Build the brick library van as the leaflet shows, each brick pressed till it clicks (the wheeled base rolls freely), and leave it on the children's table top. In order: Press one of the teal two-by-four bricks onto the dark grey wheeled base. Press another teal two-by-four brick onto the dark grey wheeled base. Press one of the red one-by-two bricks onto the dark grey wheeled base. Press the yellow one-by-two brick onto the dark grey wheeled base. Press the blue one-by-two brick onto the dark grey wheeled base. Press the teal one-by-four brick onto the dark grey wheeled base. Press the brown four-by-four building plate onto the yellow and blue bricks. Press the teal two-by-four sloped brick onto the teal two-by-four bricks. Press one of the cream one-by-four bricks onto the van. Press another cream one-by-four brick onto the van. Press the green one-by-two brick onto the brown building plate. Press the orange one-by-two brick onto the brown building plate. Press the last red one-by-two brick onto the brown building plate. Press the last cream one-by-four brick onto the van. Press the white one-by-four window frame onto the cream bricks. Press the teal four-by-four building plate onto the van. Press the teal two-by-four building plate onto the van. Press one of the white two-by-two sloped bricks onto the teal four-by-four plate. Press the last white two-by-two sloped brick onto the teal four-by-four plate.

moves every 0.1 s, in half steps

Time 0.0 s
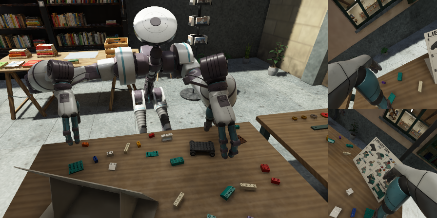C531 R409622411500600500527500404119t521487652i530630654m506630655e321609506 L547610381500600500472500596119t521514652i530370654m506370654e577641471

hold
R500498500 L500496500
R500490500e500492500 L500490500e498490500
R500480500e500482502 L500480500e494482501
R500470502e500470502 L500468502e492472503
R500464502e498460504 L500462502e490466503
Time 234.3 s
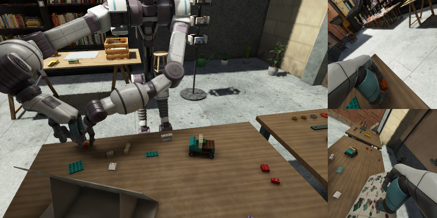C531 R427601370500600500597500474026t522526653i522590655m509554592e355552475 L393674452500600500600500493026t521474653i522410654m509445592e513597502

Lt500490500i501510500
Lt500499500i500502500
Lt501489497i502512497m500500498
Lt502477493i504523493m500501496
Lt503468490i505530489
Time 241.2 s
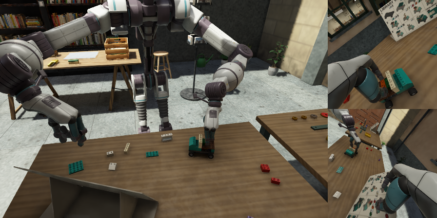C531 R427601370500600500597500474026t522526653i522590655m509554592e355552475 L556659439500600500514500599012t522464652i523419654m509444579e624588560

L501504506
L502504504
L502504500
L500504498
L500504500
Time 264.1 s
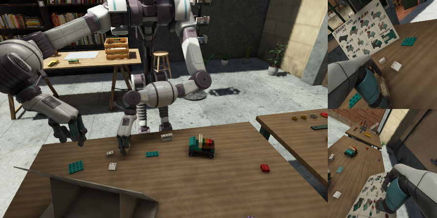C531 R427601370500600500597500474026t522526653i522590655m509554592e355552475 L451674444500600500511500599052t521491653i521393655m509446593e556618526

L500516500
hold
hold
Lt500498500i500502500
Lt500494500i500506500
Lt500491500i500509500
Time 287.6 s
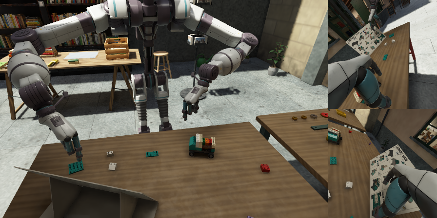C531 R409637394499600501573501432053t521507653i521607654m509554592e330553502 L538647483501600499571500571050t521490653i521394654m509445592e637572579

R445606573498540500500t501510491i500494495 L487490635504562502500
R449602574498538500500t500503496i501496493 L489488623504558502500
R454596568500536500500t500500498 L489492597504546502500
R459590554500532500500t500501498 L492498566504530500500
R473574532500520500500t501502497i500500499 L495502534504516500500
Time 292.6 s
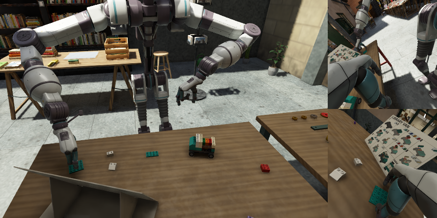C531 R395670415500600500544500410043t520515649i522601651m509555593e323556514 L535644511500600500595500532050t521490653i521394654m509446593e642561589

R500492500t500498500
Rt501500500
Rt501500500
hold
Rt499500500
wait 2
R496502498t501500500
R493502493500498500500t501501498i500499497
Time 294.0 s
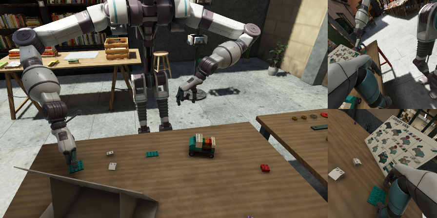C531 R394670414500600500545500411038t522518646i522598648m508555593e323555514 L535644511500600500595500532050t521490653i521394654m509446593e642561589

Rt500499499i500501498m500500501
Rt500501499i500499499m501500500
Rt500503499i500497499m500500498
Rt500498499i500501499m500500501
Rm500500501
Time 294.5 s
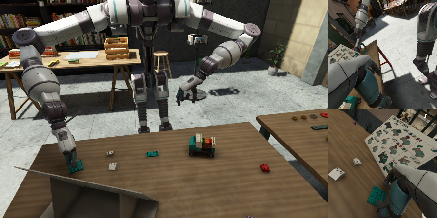C531 R394670414500600500545500411035t522520644i522596647m508554592e323555514 L535644511500600500595500532050t521490653i521394654m509446593e642561589

hold
hold
R500512502
R502522504
R501534506
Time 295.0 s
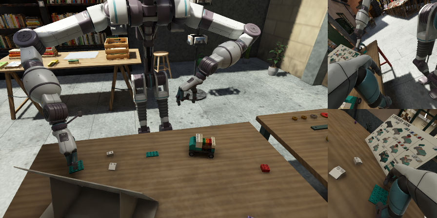C531 R395673415500600500545500411039t522517644i522599646m509554593e324556514 L535644511500600500595500532050t521490653i521394654m509446593e642561589

R499534506
R500530504
R500522502
R500516502
R500512502
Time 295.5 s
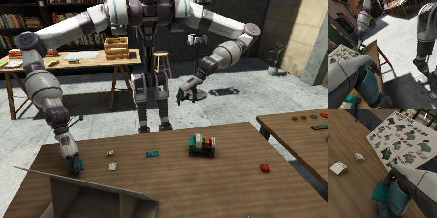C531 R395678415500600500545500411039t522517644i522599646m509554593e325560514 L535644511500600500595500532050t521490653i521394654m509446593e642561590

R500516502500500500500
R500520502t501502497
Rt502505492
R500520502t502505492
Rt501504493
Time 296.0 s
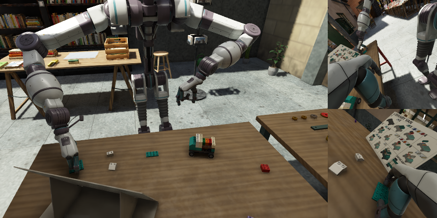C531 R395678415501600498545498411034t524522636i522598645m509554593e325560514 L535644512500600500595500532050t521490653i521394654m509446593e642561589

Rt500502498i500501500
Rt500502502i501497499m500500499
Rt500502503i501495500m500500496
hold
R500508504t500503499i501495500m500500496
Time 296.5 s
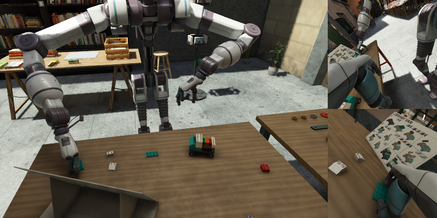C531 R395679414501600498545498411033t524522638i523597643m509555589e325561514 L535644512500600500595500532050t521490653i521394654m509446593e642561590

R499500506m500500497
R499490506m500500497
R500478502
R502470498
R504470498t500503500m500500499
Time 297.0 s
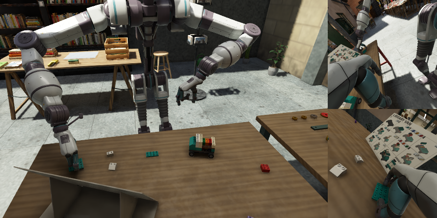C531 R395674415500600499545499411031t524524637i523596644m509555586e324558514 L535644511501600500595500532050t521490653i521394654m509446593e642561589

R504472500t500503499i500496499m500500498
R502472500t500504499i500495499
R502472500t500505499m500500497
R504474500i501494499
R504474500t501506499i501493499m500501497
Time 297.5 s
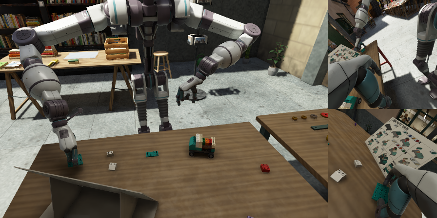C531 R396667415500600500545500411031t524524637i523596644m509555582e323554515 L535644511500600500595500532050t521490653i521394654m509446593e642561589

R506472501m500501497
R508472501500502500500
R508474501
R510476503
R512476503
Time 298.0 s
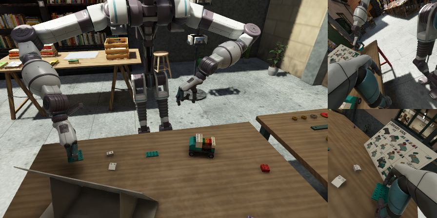C531 R398660415500600500544500410031t524524637i523596644m509556580e321551516 L535644511500600500595500532050t521490653i521394654m509446593e642561589

R514476503500502500500
R516476503
R522474504502502498500
R528472503502502498500
R546468504500504498500
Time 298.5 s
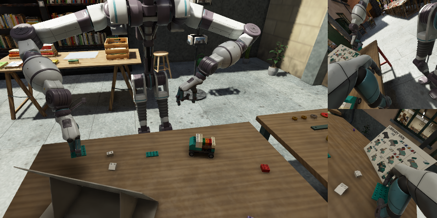C531 R403654416501600500543500410031t524524637i523596644m509556580e321550516 L535644511501600500595500532050t521490653i521394654m509446593e642561589

R572464509500508500500
R593470513500510498500
R607482512502512498500
R609496514502512498500
R609498514500512498500
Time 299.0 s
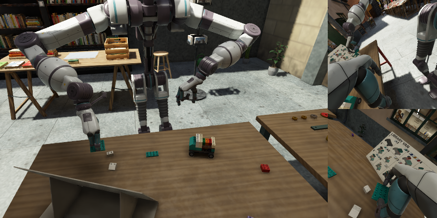C531 R427648419503600501534500406031t524524637i523596644m509556580e327559510 L535644511501600500595500532050t521490653i521394654m509446593e642561589

R607500516500510498500e548560460
R605500518500510498500e552560459
R607500518500512498500t500507498m500500499e558562459
R607500520500512500500
R609498520500512498500
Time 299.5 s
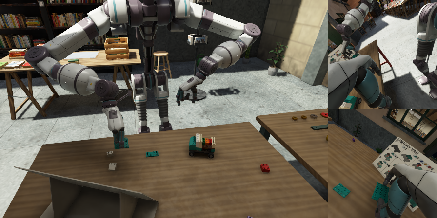C531 R454648423504600501524500403031t524524637i523596644m509556579e340575501 L535644511501600500595500532050t521490653i521394654m509446593e642561589

R607500520500512498500
R607498516500512498500e582562459
R609494516500510500500e588556458
R609496518500510500500t499502500i500497499e592554460
R611500520500512498500e597556467
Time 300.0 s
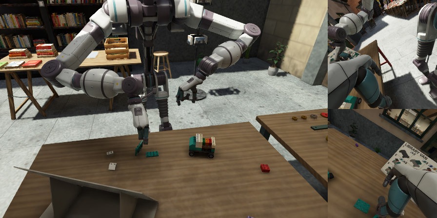C531 R481647428506600501514500401022t524530635i524589642m509556579e361590491 L535644511501600500595500532050t521490653i521394654m509446593e642561589

R474500496500498500500t500494498i500505496m500499514e477488508
Rt501497498i501504493
Rt500501498i501502494
Rt500504499i501498497
Rt500505499i500496499
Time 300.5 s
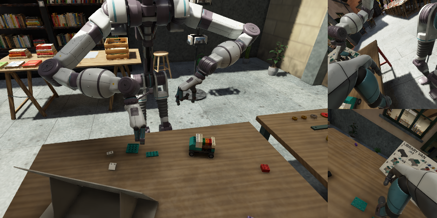C531 R475647427507600501516500401023t524529633i525591635m509555592e358589492 L535644512501600500595499532050t521490653i521394654m509446593e642561589

Rt500504500i500495500
R502498500t500492502i499503501
R496492500t498488507i498508507
R496486500t496486512i497512512
R498486500t497490513i498507512
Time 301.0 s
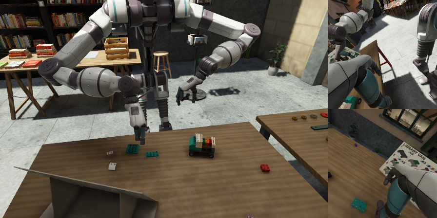C531 R475645427506600501516500401038t521519643i522599645m509555592e358588492 L535644511501600500595500532050t521490653i521394654m509446593e642561589

R502486500t497495509i499502507
R502486500t499497505i499502504
R500488500t500498502
Rt500499501i500502501
Rt501500499
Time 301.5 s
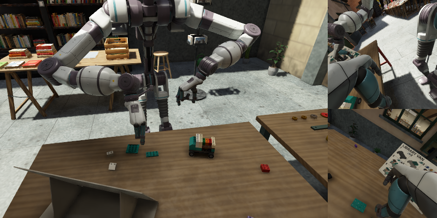C531 R475643427506600501516500401044t520514650i521602651m509555592e358587491 L535644511500600500595500532050t521490653i521394654m509446593e642561589

hold
Rt500500499
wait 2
Rt501500500
Rt501497502i499504502
Rt501488504i499513503
Rt502481504i500521502
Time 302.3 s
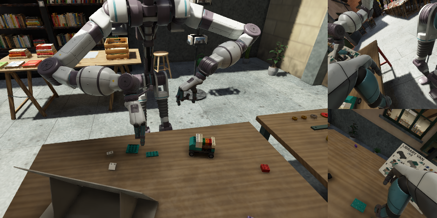C531 R475643427506600501516500401051t521510651i521608653m509555593e358587491 L535644511500600500595500532050t521490653i521394654m509446593e642561589

Rt504480502i501520500
Rt500484499i501510500
Rt498491498i500506499
hold
Ri500502499
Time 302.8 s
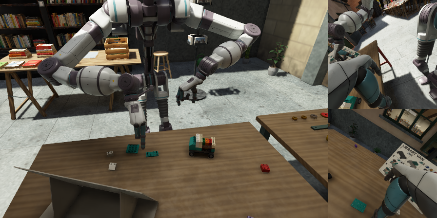C531 R475643427506600501516500401084t522487652i521629653m509555592e358587491 L535644511500600500595500532050t521490653i521394654m509446593e642561589

Rt500499500
hold
hold
R500480500
R500466502500494504500t500502500i500491502
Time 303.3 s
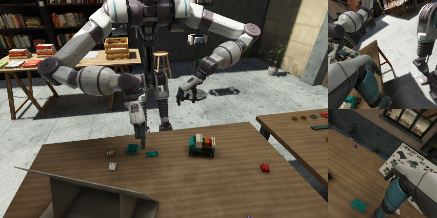C531 R475643427506600501516500401086t522486652i521629652m509555593e357587491 L535644511500600500595500532050t521490653i521394654m509446593e642561589

R495476510494478518500t500505501i500488502
R488508521491460531500t500508501i500486501
R485528529486448541500t500509501i500488500e493476489
R481532530482444543500t500510500i500494500
R481534532478444540500t500510500i500496500
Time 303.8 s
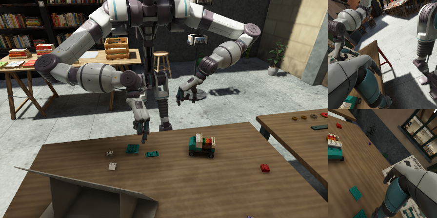C531 R472643431482598489548499412065t522498653i521611654m509555593e356581488 L535644511500600500595500532050t521490653i521394654m509446593e642561590

R481538534474444538500t500501500i500497500
R481538534471442533500t500508501i501489501m500500499
R477538532467442531500t500502500i500499500m500500501
R475540536463442527500t500504500i500502500e459486532
R473540536460442522500t500502500m500500501e454484538
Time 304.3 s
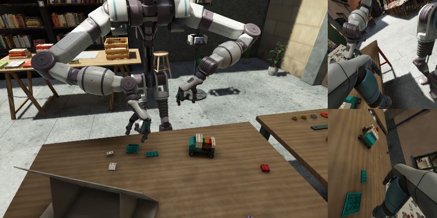C531 R466652438469581451584500446055t522505653i522607655m509555593e349579494 L535644511500600500595500532050t521490653i521394654m509446593e642561590

R473542536458442518500
R471544533457444514500
R469544531457446510500
R471546529461450506500
R482550520476468504500
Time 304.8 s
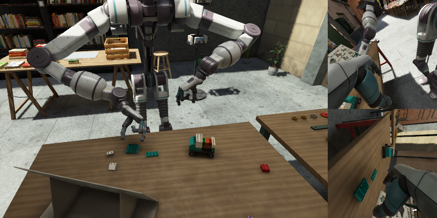C531 R460661445492554416600500491054t522507654i522609655m509555593e337577507 L535644511500600500595500532050t521490653i521394654m509446593e642561589

R493548509490486501500
R500530500
Re502502496
R502502500500500498500
hold
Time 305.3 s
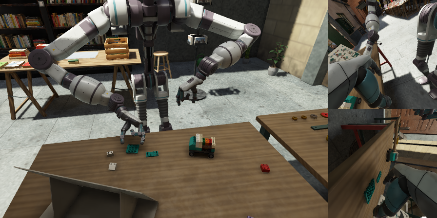C531 R459667446498549413600500497054t522507654i522609655m509555593e337579508 L535644511500600500595500532050t521490653i521394654m509446593e642561589

R500500500
hold
hold
hold
R498510496500496500500
R499522494500494500500
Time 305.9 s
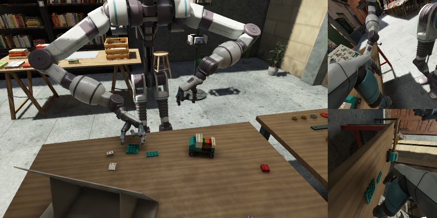C531 R459668445499549413600500499054t522507654i522609655m509555593e337580509 L535644511500600500595500532050t521490653i521394654m509446593e642561589

R499532494
R500534496
R500532496
R502528498
R502518500
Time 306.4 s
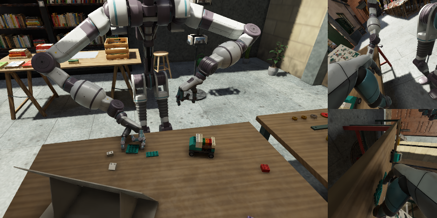C531 R459676444500549413600500500054t522507654i522609655m509555593e339584509 L535644511500600500595500532050t521490653i521394654m509446593e642561589

hold
hold
Ri500498500
Rt500503499i500494500
Rt500507499i500491500
Rt500510500i500490500
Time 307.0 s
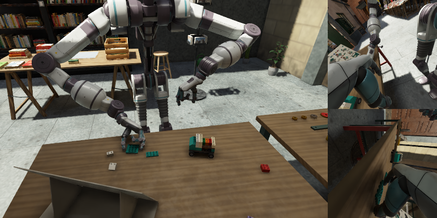C531 R459676445500549413600500500046t522512653i522601655m509555593e339584509 L535644511500600500595500532050t521490653i521394654m509446593e642561589

Rt500511500i500495500
Rt500504500i500495500
Rt500498500i500499500
Rt500509499i501486499m500500498
Rt501524497i503475496m500499496
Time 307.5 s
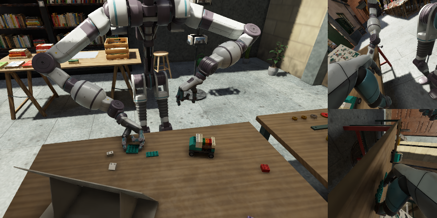C531 R459676445500549413600500500038t521517653i521595655m509555592e339584509 L535644511500600500595500532050t521490653i521394654m509446593e642561589

Rt502534493i504468492
Rt503532494i505471493m500500496
Rt504527494i504474493m500500496
R498506500502500500500t503508499i501492499m500500496
Rt502497502i500500502m500500496
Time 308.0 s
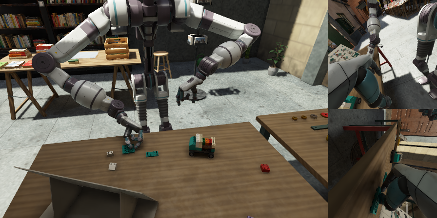C531 R460676445500549413600500500000t520546648i525570650m509554586e339584509 L535644512500600500595500532050t521490653i521394654m509446593e642561589

Rt502492503i499504503m500500496
Rt502493503m500500496
R496502496t502493503i499504502m500500497
R496496496t502489504i498510503m500500505
R496492496t503484503i498513502
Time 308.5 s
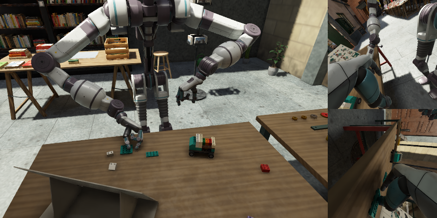C531 R459675445500550413600500500010t519537652i523579655m509554584e339584509 L535644511500600500595500532050t521490653i521394654m509446593e642561589

R502502500t504481502i498514501
Rt504480501i499512500m500500503 L500500500
R502506502t503485500i499508500m500500503
Rm499500505
Rt505495500
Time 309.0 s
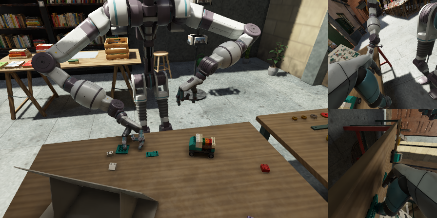C531 R460676445500550413600500500038t519516653i522594655m508554591e339584509 L535644511500600500595500532050t521490653i521394654m509446593e642561589

Rt506498500
Rt506499500
R498498502t506500501
R498494502t506502501
R498490502t506503501
R500490500t504500500i500503500
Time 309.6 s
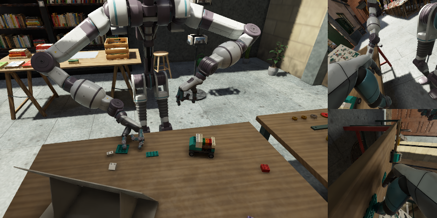C531 R459674445500550413600501500036t523517654i521594655m508554592e339583509 L535644511500600500595500532050t521490653i521394654m509446593e642561589

R500488500t503496500i500506500
R500486498t500499500i500502500
R500478498t497498500i500503500
R500468500t496497500i500505500
R478460498510502501500t497493500i500509500
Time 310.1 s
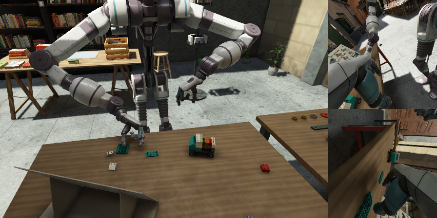C531 R459669445500550413600500500042t523515654i522600655m508554592e337580509 L535644511500600500595500532050t521490653i521394654m509446593e642561589

R452456496524504500500t498492500i500509500
R434466494534504499500
R434486496536504497500
R452510498526502498500
R476522500
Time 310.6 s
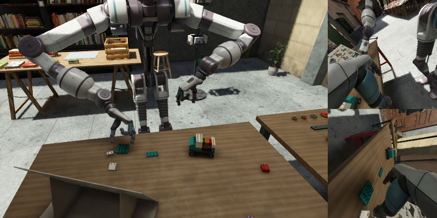C531 R447664444498568426600500497054t521507654i522609655m508554592e328564510 L535644511500600500595500532050t521490653i521394654m509446593e642561589

R494522501504500500500e505502494
R498512502
R500502500
hold
hold
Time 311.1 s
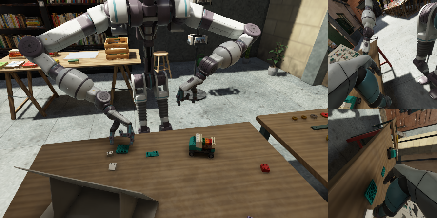C531 R445668445498570428600500497054t521507654i522609655m508554592e329564510 L535644511500600500595500532050t521490653i521394654m509446593e642561589

hold
hold
R502512502500498500500t500501500i500499500
R502526504500496498500t500503500i500497500
R500536504t500499500i500501500
R500536502t500507500i500493500m501500499
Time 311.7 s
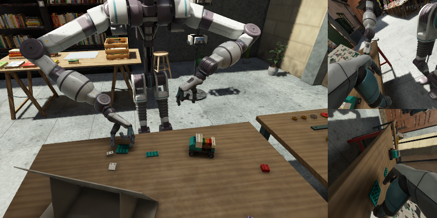C531 R445673445500570428600499499053t521508654i522608655m508554592e330567510 L535644511500600500595500532050t521490653i521394654m509446593e642561589

R500532500t500499500i500500499m500500501
R500528500t500500499i500499500
R500516500t500499500
Rt500501500
Ri500499500
Rt502507500i501494500m500500498
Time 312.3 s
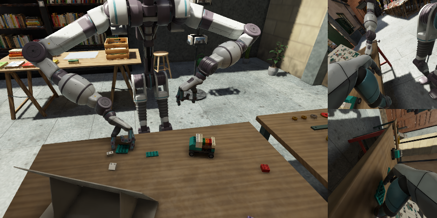C531 R446677445500570428600499499051t519509653i521606655m508554593e331571511 L535644511500600500595500532050t521490653i521394654m509446593e642561589

Rt502513500i501487500m501499496
Rt503518499i502483499
Rt502511499i501490499m500500496
Rt502508499i501492499m500500496
Rt502500500i499500500m500500496
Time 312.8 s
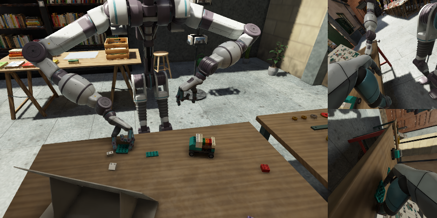C531 R446677445500570428600499499037t519518653i521598654m509554587e331571511 L535644511500600500595500532050t521490653i521394654m509446593e642561589

Rt502499500m500501497
Ri501500500m500501501
Rt502503500i501495500m500501503
Rt503509500i502491500m500500502
Rt503514499i502486499m500500497
